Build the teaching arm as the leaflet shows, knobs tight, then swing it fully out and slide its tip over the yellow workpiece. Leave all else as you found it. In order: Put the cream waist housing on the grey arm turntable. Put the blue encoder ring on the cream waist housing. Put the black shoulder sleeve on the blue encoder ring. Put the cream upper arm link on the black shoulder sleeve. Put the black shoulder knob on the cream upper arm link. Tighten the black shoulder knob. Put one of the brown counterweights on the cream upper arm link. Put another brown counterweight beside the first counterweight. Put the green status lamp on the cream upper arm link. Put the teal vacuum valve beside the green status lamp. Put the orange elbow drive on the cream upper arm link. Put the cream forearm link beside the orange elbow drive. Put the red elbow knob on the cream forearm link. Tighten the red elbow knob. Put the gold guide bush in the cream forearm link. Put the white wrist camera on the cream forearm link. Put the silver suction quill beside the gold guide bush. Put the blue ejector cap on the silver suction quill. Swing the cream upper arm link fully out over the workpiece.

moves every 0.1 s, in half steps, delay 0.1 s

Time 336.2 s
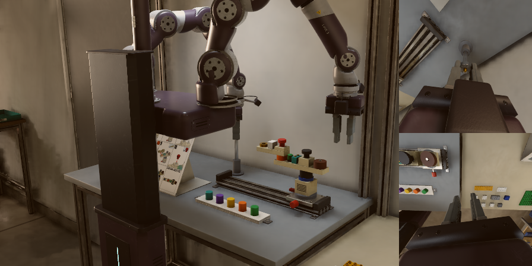C515 R593593559500600500585500447025e550481568 L527623693500600500507500600025e496505675

hold
L497496500
L499490499
L497472497
L497454497
L497444497
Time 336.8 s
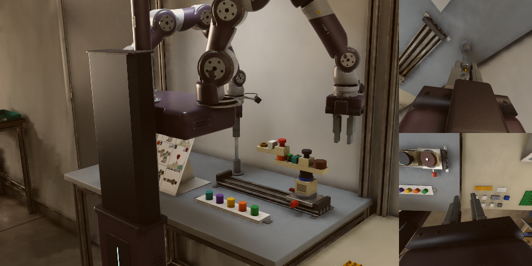C515 R593593559500600500585500447025e550481568 L527619693500600500507500600024e495503675

L497444497
L497452500
L499462501
L499476501
hold
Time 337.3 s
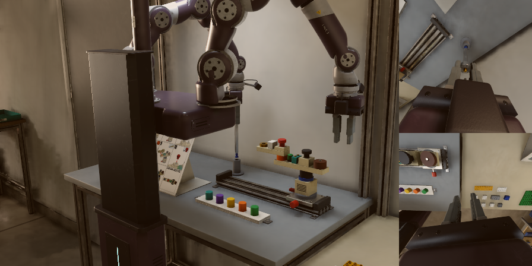C515 R593593559500600500585500447025e550481568 L527606692500600500507500600024e490494672

hold
hold
L503472486501506499500
L509444469501512499500
L516434445500518500500
L523438427499524501500
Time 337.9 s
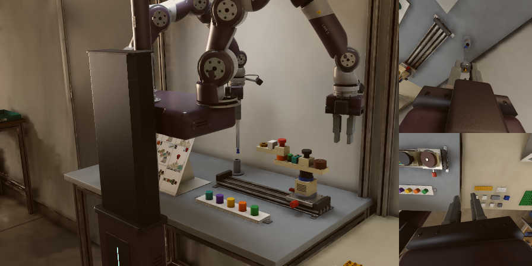C515 R593593559500600500585500447025e550481568 L529600689500600501511499599024e488489668

L526446418499528501500
L525454414497530500500
L525458414497532500500
L525456414499534499500
L525456414499534499500
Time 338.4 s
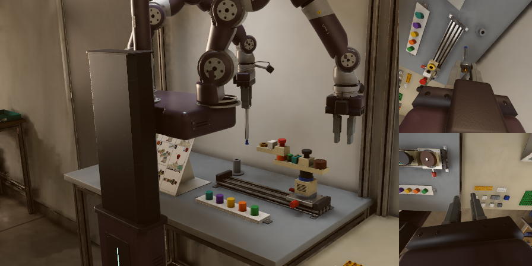C515 R593593559500600500585500447025e550481568 L536586667500600501537499593024e486481655

L525456414497534500500
L525456414499532501500
L523458418500526500500
L521462427499522499500
L518468435497518500500
